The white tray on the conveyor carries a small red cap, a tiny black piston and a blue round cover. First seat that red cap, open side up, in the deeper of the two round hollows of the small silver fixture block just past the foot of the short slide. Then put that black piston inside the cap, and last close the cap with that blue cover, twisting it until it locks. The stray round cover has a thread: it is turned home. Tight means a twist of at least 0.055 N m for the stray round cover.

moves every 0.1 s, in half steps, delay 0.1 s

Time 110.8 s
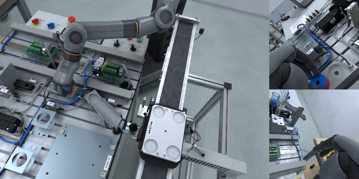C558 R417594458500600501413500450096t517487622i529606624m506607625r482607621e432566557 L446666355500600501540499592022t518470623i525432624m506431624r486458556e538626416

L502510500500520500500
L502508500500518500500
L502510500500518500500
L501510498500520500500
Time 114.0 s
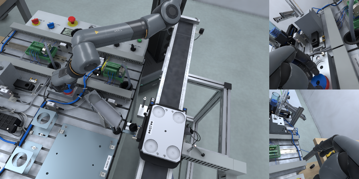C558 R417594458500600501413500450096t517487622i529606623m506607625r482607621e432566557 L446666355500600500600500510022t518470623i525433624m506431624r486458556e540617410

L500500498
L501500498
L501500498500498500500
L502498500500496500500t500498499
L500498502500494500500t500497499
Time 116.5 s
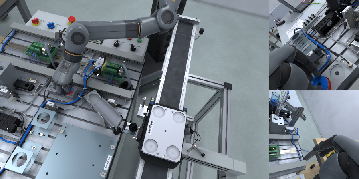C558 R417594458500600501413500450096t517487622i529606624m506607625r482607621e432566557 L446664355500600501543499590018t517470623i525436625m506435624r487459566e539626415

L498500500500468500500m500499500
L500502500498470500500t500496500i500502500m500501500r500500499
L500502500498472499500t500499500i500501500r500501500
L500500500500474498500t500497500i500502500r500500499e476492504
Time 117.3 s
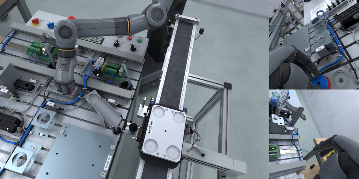C558 R417594458500600501413500450096t517487622i529606623m506607625r482607621e432566557 L446665355500600501502499600016t517469623i525436625m506437624r487460567e529625418

L500502502500488500500
L500504500500492498500t500501501
L498504500500494500500
Lt500501501
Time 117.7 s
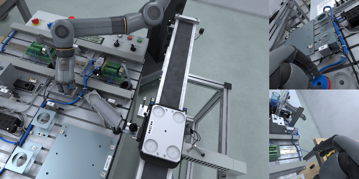C558 R417594458500600501413500450096t517487622i529606624m506607625r482607621e432566557 L446665355500600501491499600017t516470623i525436625m506437624r487460567e526624420

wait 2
L500504500t501501500
L500502500t501503500i500499500m500498500
L497502503
L495502503t501504500
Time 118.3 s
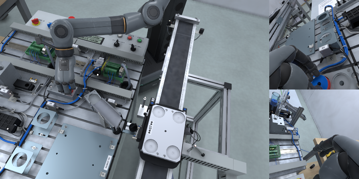C558 R417594458500600501413500450096t517487622i529606623m506607625r482607621e432566557 L446665355500600501490499600019t517471624i525435625m506435624r487460567e526624420

L497502503
L500502500t500499500m500500501
Lm500500501
hold
L500504500
hold
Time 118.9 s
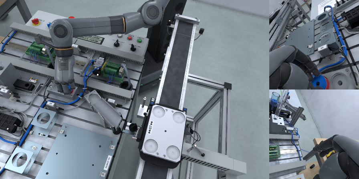C558 R417594458500600501413500450096t517487622i529606623m506607625r482607621e432566557 L446665355500600500490500600020t517472624i525435625m506436624r487460567e525624420

Lm500499501
L500508500
L500512500m500498501
L500514502
L500516502
hold
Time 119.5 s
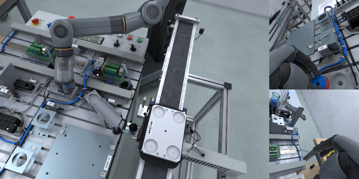C558 R417594459500600501413500450096t517487622i529606623m506607625r482607621e432566557 L446665355500600500490500600019t517471624i525435625m506436624r487460567e525624420

L500518500m500497502
hold
L500520502t499500500
L500520502504506499500
L500520500504514499500m500496503
L500520500502518500500
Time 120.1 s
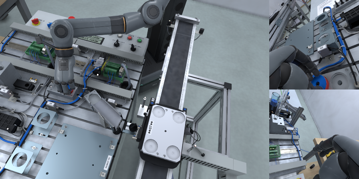C558 R417594459500600501413500450096t517487622i529606624m506607625r482607621e432566557 L446665355500600500493500600019t517471624i525435625m506436624r487460567e526625420

L500520502502518500500
L500520502502516500500m500495503
L500522500504516499500t499501500m500495503
L500520500504512499500
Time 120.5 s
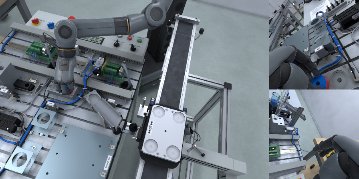C558 R417594459500600501413500450096t517487622i529606623m506607625r482607621e432566557 L446665355500600499506501600019t517471624i525435625m506436624r487460567e529626419

L500520500504508499500m500494503
L500522500502506500500t499502500
L500522500502506500500
L500520500504506499500m500493504
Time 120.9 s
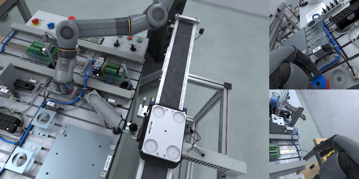C558 R417594459500600501413500450096t517487622i529606624m506607625r482607621e432566557 L446665355500600499512501599019t517471623i525435625m506436624r487460567e531626418

L500520500504508499500
L500522502502512500500m500493504
L500522502504514499500m500492504
L500522500504516499500t500501500
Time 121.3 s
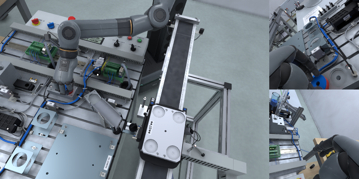C558 R417594459500600501413500450096t517487622i529606624m506607625r482607621e432566557 L446665355500600499518501598020t516472623i525435625m506436624r487460567e532626418

L500522500504516499500m500492504
L500520500504514501500
L500522500504508501500m500491504
L500522500504506499500
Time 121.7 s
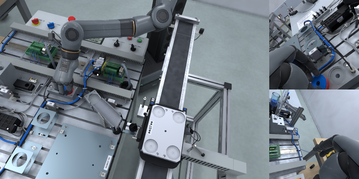C558 R417594459500600501413500450096t517487622i529606623m506607625r482607621e432566557 L446665355500600499528501596020t516472623i525435625m506436624r487460567e535626417

L500522500504506499500
L500520500504506499500m500490504
L500522500504508499500
L500522500502510500500
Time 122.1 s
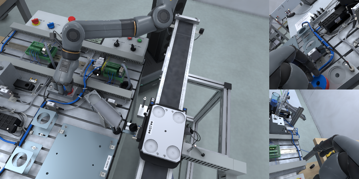C558 R417594459500600501413500450096t517487622i529606624m506607625r482607621e432566557 L446665355500600500532500595021t516472623i525435625m506436624r487460567e536626417

L500522502502514500500t500499501
L500522500504516499500m500489505
L498522500504516499500
L498522500504514499500
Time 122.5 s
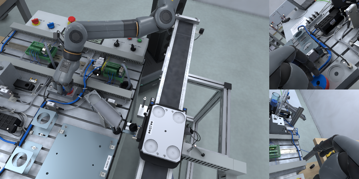C558 R417594459500600500413500450096t517487622i529606624m506607625r482607621e432566557 L446665355500600499541501591020t517471624i525434625m506436624r487460567e538627416

L497504497500500500500
Lt500501499
L497508497
Lm500503498
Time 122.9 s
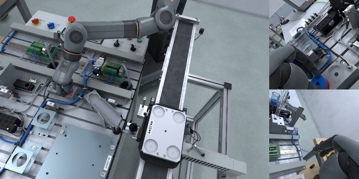C558 R416595458500600501413500450096t517487622i529606624m506607625r482607621e432566557 L445665355500600499542501591026t516472624i525435625m506426629r487460567e538627416

Lm500508496
Lm500508496
L500502500t501500500m500505498
L500498500t501498500i500502500m500504499r500500499
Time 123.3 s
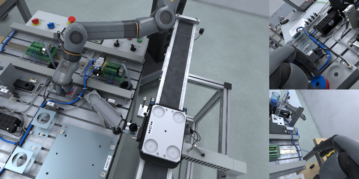C558 R417594458500600501413500450096t517487622i529606623m506607625r482607621e432566557 L445665355500600499542501591022t517472623i525435625m506433625r487460567e538627416

Lt501500500i500500499m500502499
L500498500t500505500i501494500m500496499
Lt500510500i501489500m500490499
Lt500511500i501488500m500489500r500500501
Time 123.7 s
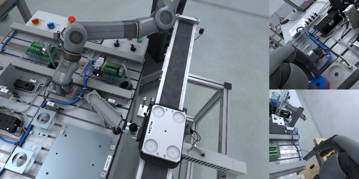C558 R417594458500600501413500450096t517487622i529606624m506607625r482607621e432566557 L445665355500600499542501591026t517474623i525432624m506432624r487460566e539626416

Li501493500
hold
hold
hold
L500500502502496500500
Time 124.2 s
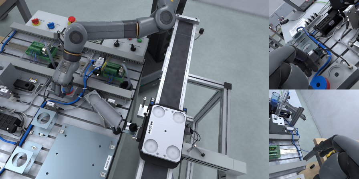C558 R417594458500600501413500450096t517487622i529606624m506607625r482607621e432566557 L445665355500600499542501591044t517484623i526423624m506422624r487460567e539626416

L502502501502488500500
L502506501502484500500
L502508501502484500500
L502506500500486500500
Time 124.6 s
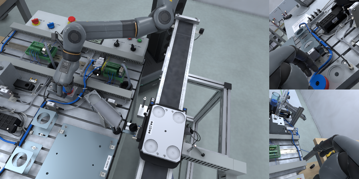C558 R417594458500600501413500450096t517487622i529606624m506607625r482607621e432566557 L446666355500600501533499595045t517484623i526423624m506422624r487460567e537627417

L500506500500492500500
L500504500500496500500
hold
hold
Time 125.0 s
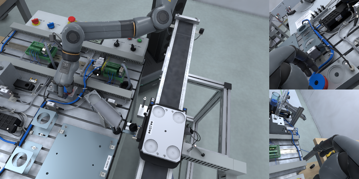C558 R417594458500600501413500450096t517487622i529606624m506607625r482607621e432566557 L446667355500600501528499596045t517484623i526423624m506422624r487460567e536627417

Lt500496500i500503500m500503500
Lt500495500i500505500m500505500
Lt500495500
Lt500496500i500504500m500505500
Lt500497500i500503500m500504500
